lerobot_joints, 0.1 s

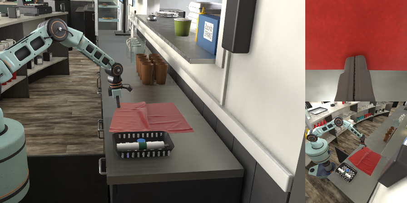R joints -6 60 -20 73 18 44 30, 723 -84 -10, 10 -9 -99, -73 -69 -1, 0. Torso joints 210. Camera -525 -1164 642, 77 53 -34, 58 -81 4
{"j1.pos": -6.0, "j2.pos": 60.1, "j3.pos": -20.2, "j4.pos": 72.7, "j5.pos": 18.4, "j6.pos": 44.2, "j7.pos": 30.3, "grip.pos": 0, "t1.pos": 209.7}

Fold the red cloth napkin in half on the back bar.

{"j1.pos": -7.1, "j2.pos": 56.4, "j3.pos": -18.2, "j4.pos": 81.0, "j5.pos": 17.3, "j6.pos": 39.5, "j7.pos": 25.2, "grip.pos": 0, "t1.pos": 209.6}
